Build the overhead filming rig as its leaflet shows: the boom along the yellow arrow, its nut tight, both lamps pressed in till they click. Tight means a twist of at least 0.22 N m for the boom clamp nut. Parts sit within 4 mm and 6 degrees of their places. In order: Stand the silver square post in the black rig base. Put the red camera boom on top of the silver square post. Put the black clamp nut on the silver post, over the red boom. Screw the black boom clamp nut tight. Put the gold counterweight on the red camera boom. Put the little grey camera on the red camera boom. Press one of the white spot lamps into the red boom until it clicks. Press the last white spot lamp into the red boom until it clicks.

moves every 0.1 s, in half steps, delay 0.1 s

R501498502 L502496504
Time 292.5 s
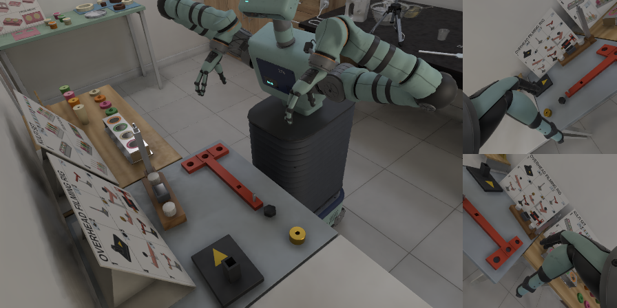C540 R468634491500600500425500434080t513490603i518589604m503589605e432585559 L530622428500600499575501566081t513510603i518411604m503410605e612613426

hold
Li501500500
R500496504 Lm501500500
Li502500500m502500500
hold
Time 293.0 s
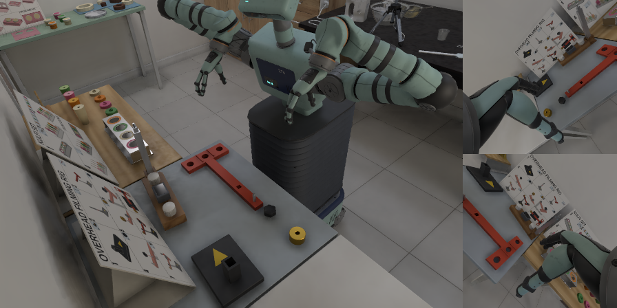C540 R468634491500600500425500434080t513490603i518589604m503589605e432585559 L531622428500600500575500566081t513510603i518411604m504410605e612613426

hold
hold
hold
hold
hold
Ri501500500
Rm501500500
Ri502500500m502500500
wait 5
R502494504 L502492504
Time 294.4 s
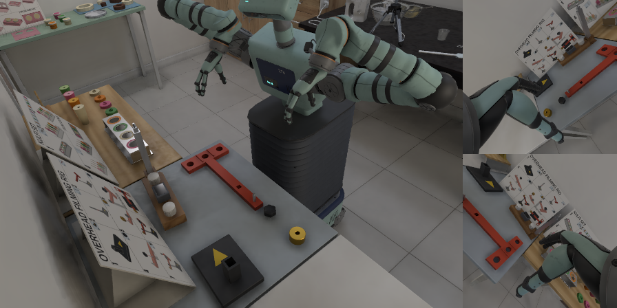C540 R468634491500600500425500434080t513490603i520589604m505589605e432585559 L531622428500600500575500566081t513510603i520411604m505410605e612613426

R502482506498500501500e507482506 L502482506498500501500e504482505
R502468506e511464511 L502468506e508464510
R504456505e514454512 L505456507e513446514
R502452506e514452513 L505450507e513438516
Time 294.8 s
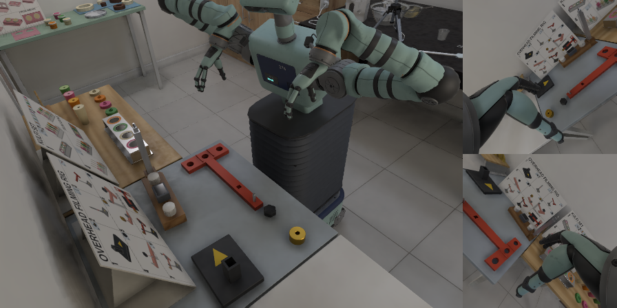C540 R468628491500600500425500434080t513490603i520589604m505589605e435577562 L531616428499600499575501566081t513510603i520411604m505410605e613606428

R502444504e515448515 L502444506e512432519
R499450503e514452513 L499448503e512436519
R499462503e510460509 L499460503e513446514
R499462503e509460507 L501462502e513448514
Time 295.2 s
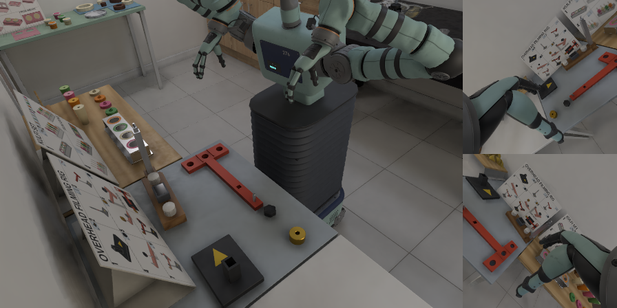C540 R469618491500600500425500434080t513490603i520589604m505589605e438569564 L531606429500600499575501566081t513510603i520411604m505410605e615595431

R499458503498500501500e510458509 L501458502e513442516
R502458504e510458509 L502458504e512440519
R502460504e509460507 L500458504e512442519
R499464503e509462505 L500462504e510444518
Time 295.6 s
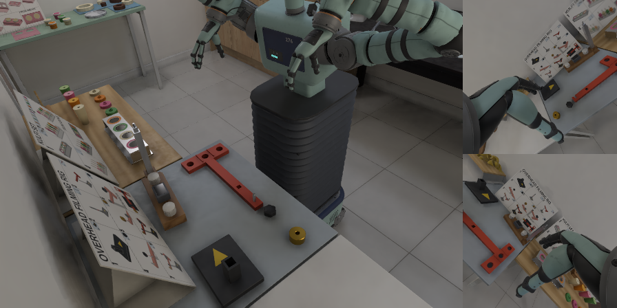C540 R469610491499600499424499434080t513490603i520589604m505589605e440559566 L531598429500600499575501566081t513510603i520411604m505410605e618582435

R498464501e509462505 L499462503e510442518
R498460501500500500500e509460505 L498460501e510440518
R499458503e509458507 L499458503e509436520
R500462504e509460505 L501460502e509436520
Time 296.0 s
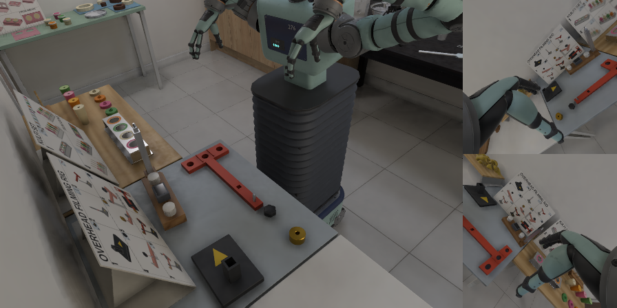C540 R468601491499600500425499434080t513490603i520589604m505589605e442550568 L531590429500600499575501566081t513510603i520411604m505410605e620569439

R500460504e509460505 L501458502e507434523
R499460503e509460505 L499460503e506434524
R498464501e508462503 L499464503e506434524
R498472501e504466500 L499472503500500500500e505436522
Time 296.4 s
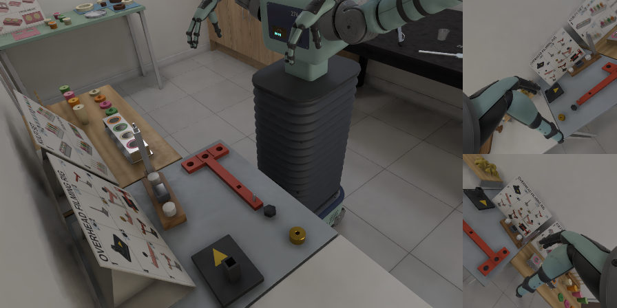C540 R468593491499600500424499434080t513490603i520589604m505589605e445541569 L531581428500600499575501566081t513510603i520411604m505410605e621555444

R499484503502500499500e502476499 L499482503e501448519
R499494503e502490499 L499492503e501472513
hold
hold
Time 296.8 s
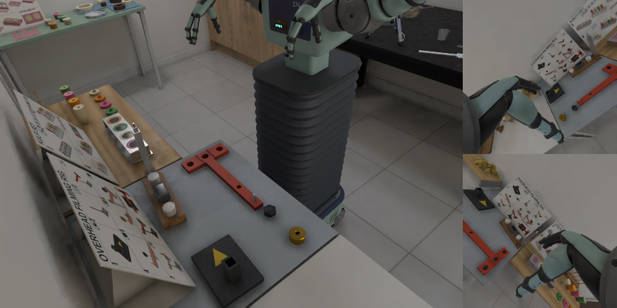C540 R468591491500600501425500434080t513490603i520589604m505589605e445536569 L531579428500600499575500566081t513510603i520411604m505410605e622544448

L501494502
hold
B501501500
B503506500
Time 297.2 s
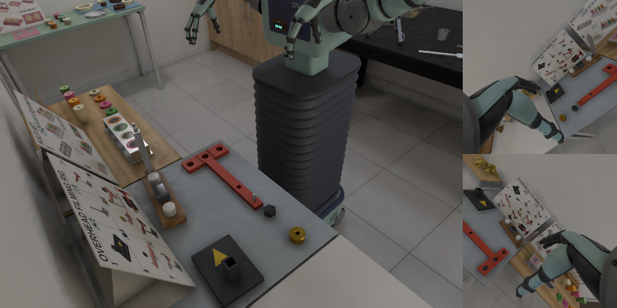C540 R468591491500600501425500434080t513490603i520589604m505589605e445535569 L530579428500600499575501566081t513510603i520411604m505410605e622544447

B507515500
B512525500
R505498487500500500500 B517533500
B521541500
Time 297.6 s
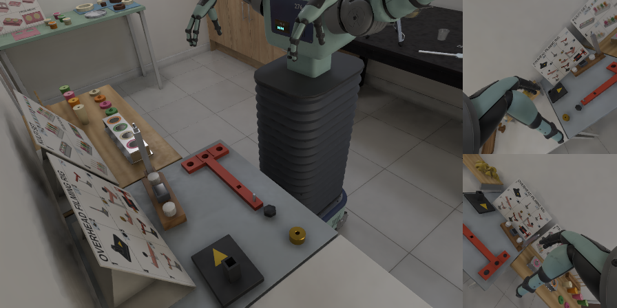C540 R470590481500600500425500434080t513490603i520589604m505589605e448536558 L533578419500600499575501566081t513510603i520411604m505410605e625545436

R503498492 B524547500
B526552500
B528556500
B529558500
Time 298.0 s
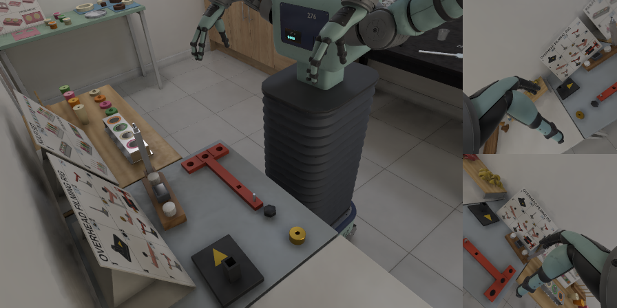C540 R476591455500600500424500434080t513490603i520589604m505589605e454536534 L539579392500600499575501566081t513510603i520411604m505410605e631544412

B530558499
B529558499
B528556500
B526551500
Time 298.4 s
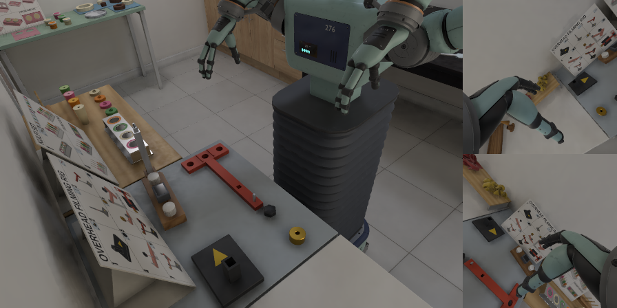C540 R484591427500600500424500435080t513490603i520589604m505589605e461536506 L547579364500600499575501566081t513510603i520411604m505410605e638544384

B523545500
L498494512 B519538500
B515530500
B511522500
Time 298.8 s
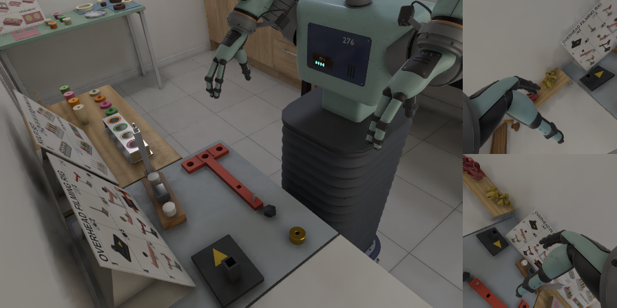C540 R488591409500600500424500435080t513490603i520589604m505589605e465536491 L551579346500600500575501566081t513510603i520411604m505410605e642544369

B506513500
hold
hold
hold
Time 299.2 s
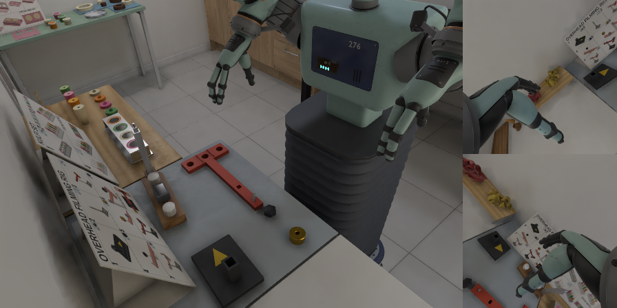C540 R490591405500600500424500435080t513490603i520589604m505589605e467536485 L552579342500600499575501566081t513510603i520411604m505410605e644544362

hold
hold
hold
hold
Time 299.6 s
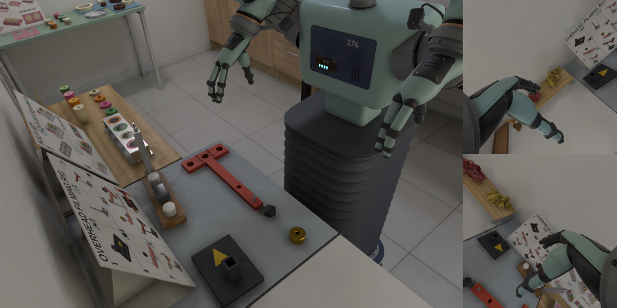C540 R489591405500600500424500435080t513490603i520589604m505589605e467536484 L552579342500600499575501566081t513510603i520411604m505410605e644544362

hold
hold
hold
hold
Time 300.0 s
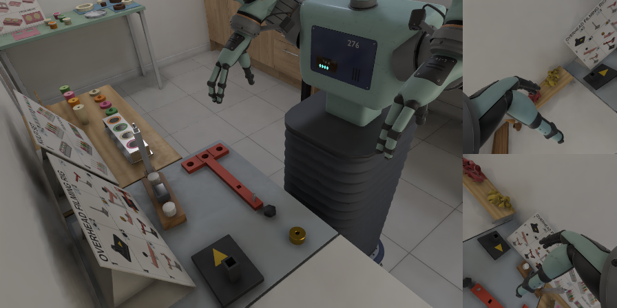C540 R489591405500600500424500435080t513490603i520589604m505589605e467536484 L552579343500600499575501566081t513510603i520411604m505410605e644544362

R504500500500502494500
R514506498497504484500
R524512496495506474500e489514500
R533514497492510460500e487516505
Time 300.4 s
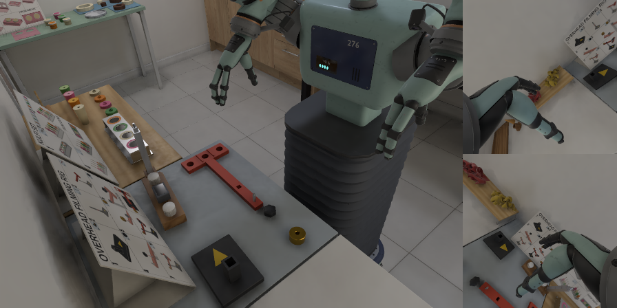C540 R493592404511599498423508437080t513490603i520589604m505589605e466538484 L552579342500600499575501566081t513510603i520411604m505410605e644544362

R546512496490514446500e482526508
R555506492489520433500e477534507
R562498487490528420500e473542509
R565482484491536406500e471546514
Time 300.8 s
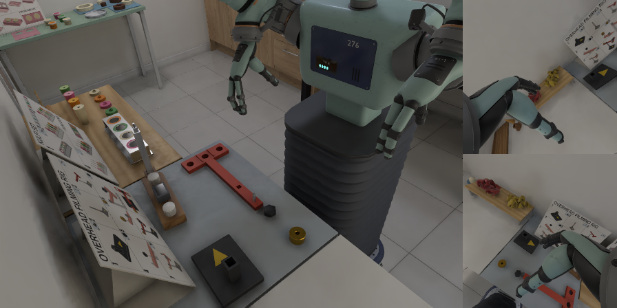C540 R506594401556582486426542447080t513490603i520589604m505589605e461544485 L552579342500600499575501566081t513510603i520411604m505410605e644544362

R561462479492544395500e469556515
R547438473498552382500e468560522
R522420469503560368500e472560527
R487406464510566359500e474564531
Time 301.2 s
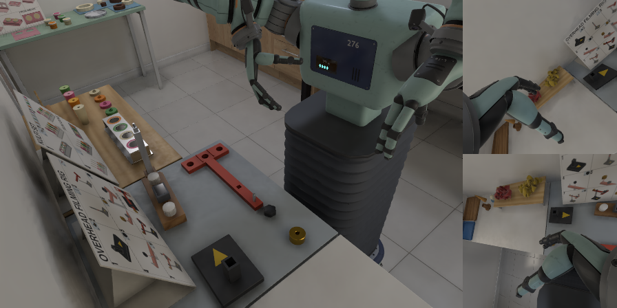C540 R517580394588513454470590469080t513490603i520589604m505589605e455556489 L552579342500600499575501566081t513510603i520411604m505410605e644544362

R447400462515568350500e474574535
R402406463520570342500e480572539
R357428469524570336500
R322460484524570331500
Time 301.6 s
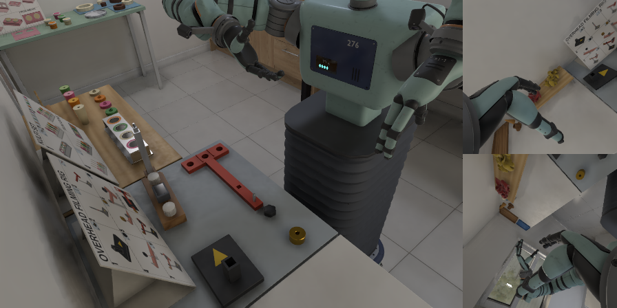C540 R495559384522451416564573475080t513490603i520589604m505589605e451569497 L552579342500600499575501566081t513510603i520411604m505410605e644544362

R299498502522570332500
R286532523516570337500
R283556546508574345500
R292580568504580355500
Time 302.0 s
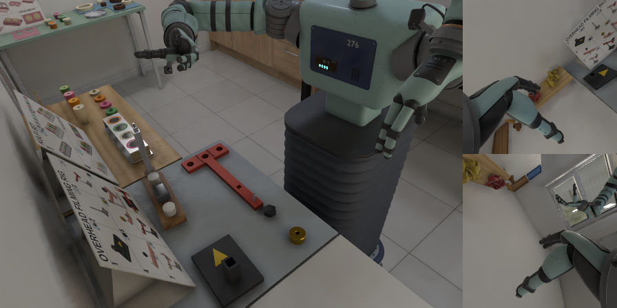C540 R446566388434496425574479436080t513490603i520589604m505589605e450582508 L552579343500600499575501566081t513510603i520411604m505410605e644544362

R320600589502580367500e506536539
R358614606503578377500e507532538
R394618614503574388500e508526536
R427612615504570401500e509522531
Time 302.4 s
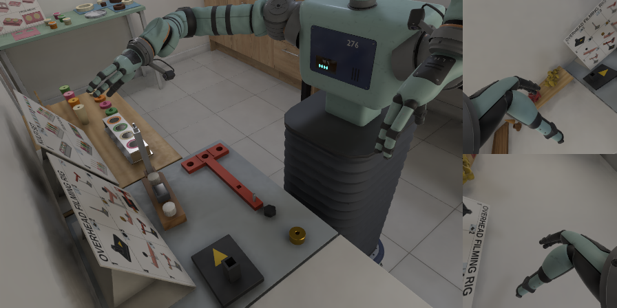C540 R413592410433567468488448416080t513490603i520589604m505589605e452588517 L552579343500600499575501566081t513510603i520411604m505410605e644544362

R455602610505566413500e508516529
R478588603508558425500e508512525
R493572592508550436500e507510523
R504556576508544447500e506510515
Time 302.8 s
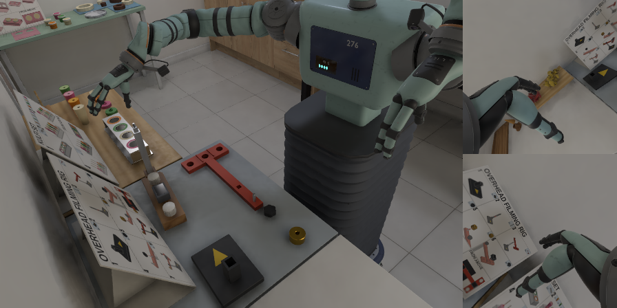C540 R408612431469595490434471430080t513490603i520589604m505589605e453591522 L552579343500600499575501566081t513510603i520411604m505410605e644545362

R509542563508536458500e505508511
R510528550506526469500e504502509
R508520536507518480500e502504506
R506508519503510488500
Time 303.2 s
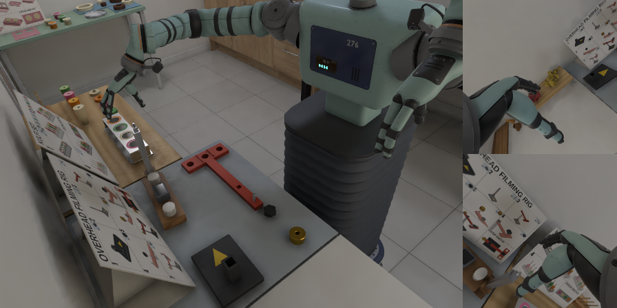C540 R410621444497600499415496448080t513490603i520589604m505589605e455592526 L552579343500600499575501566081t513510603i520411604m505410605e644544362

hold
hold
hold
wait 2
R503494503
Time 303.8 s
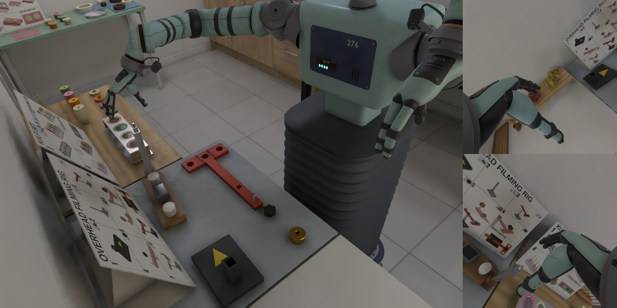C540 R410622445500600500413500450080t513490603i520589604m505589605e455592526 L552579343500600499575501566081t513510603i520411604m505410605e644544362

hold
hold
hold
R503492501t500505501i500492501m500494500 L503498501
Rt500511501i500486501m500489500
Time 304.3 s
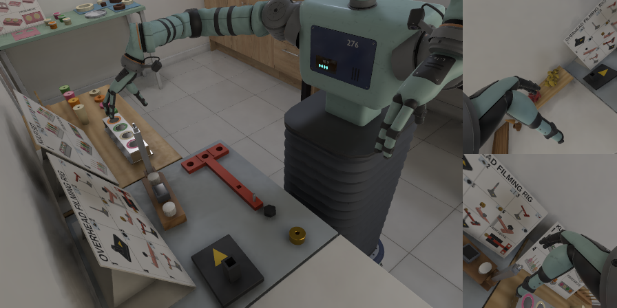C540 R410622445500600500413500450080t513490603i520589604m505589605e455592527 L552579343500600499575501566081t513510603i520411604m505410605e644544362

R501514502t500512501i500486501m500488500
R499536503t500513500i500489500m500488500
R501536502t500512500i500490500m500488500
R503524501t500506500i500496500m500490500
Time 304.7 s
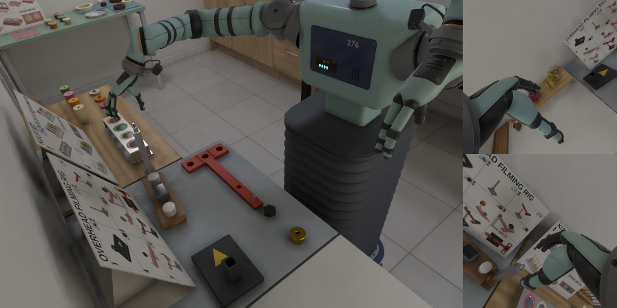C540 R410626445500600500413500450057t513504605i520572606m505575605e456594527 L552579343500600499575501566081t513510603i520411604m505410605e644544362

R503512501t500505500i500496500m500495500
Rt500504500m500499500
Rt500514499i500493499m500495499
Rt500501500i500499500m500499500
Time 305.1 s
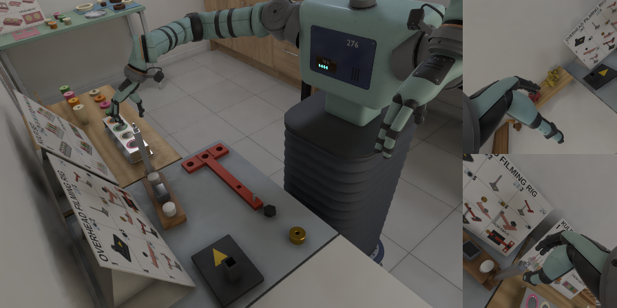C540 R410629445500600500413500450045t513510605i520567606m505568605e456595527 L552579343500600499575501566081t513510603i520411604m505410605e644544362

R503498501t500509499i500495499m500494499
R503510501500502500500t500495500i500503500m500501500
R503524501i500502500
R503536501500502500500
